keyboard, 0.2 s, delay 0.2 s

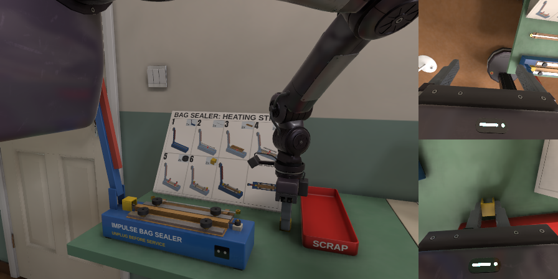R 189 321 606, 0 100 0, 35 0 94, 23. L -387 -6 803, 0 100 0, 94 0 -34, 110. Base. Camera 341, 0 18 98, 100 0 0

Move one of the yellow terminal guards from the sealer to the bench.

R> z13
